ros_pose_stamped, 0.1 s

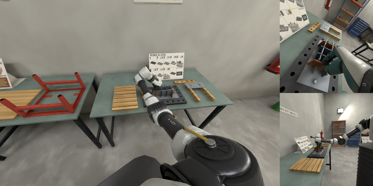R 546 -521 97, 16 -12 -98, -48 -87 3, 0, tips 15 39 124, 25 53 126, 7 54 125, -10 40 61, -21 39 54. Base. Head -32 42. Camera 75 -49 636, 61 -39 -68, -53 -85 1
pose: {position: {x: 0.5459, y: -0.5209, z: 0.0966}, orientation: {x: 0.964, y: -0.247, z: 0.094, w: 0.037}}
gripper: {position: 0.0000}
thumb: {thumb_x: 0.0154, thumb_y: 0.0390, thumb_z: 0.1243}
index: {index_x: 0.0253, index_y: 0.0529, index_z: 0.1259}
middle: {middle_x: 0.0068, middle_y: 0.0544, middle_z: 0.1249}
ring: {ring_x: -0.0096, ring_y: 0.0398, ring_z: 0.0605}
little: {little_x: -0.0205, little_y: 0.0392, little_z: 0.0543}
base: {forward: 0.0000, left: 0.0000, turn_left: 0.000}
head: {pan: -0.558, tilt: 0.732}

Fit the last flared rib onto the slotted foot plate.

pose: {position: {x: 0.5454, y: -0.5210, z: 0.0918}, orientation: {x: 0.964, y: -0.247, z: 0.094, w: 0.038}}
thumb: {thumb_x: 0.0181, thumb_y: 0.0592, thumb_z: 0.1163}
index: {index_x: 0.0219, index_y: 0.0427, index_z: 0.1219}
middle: {middle_x: 0.0057, middle_y: 0.0455, middle_z: 0.1203}
ring: {ring_x: -0.0098, ring_y: 0.0401, ring_z: 0.0604}
little: {little_x: -0.0204, little_y: 0.0398, little_z: 0.0551}
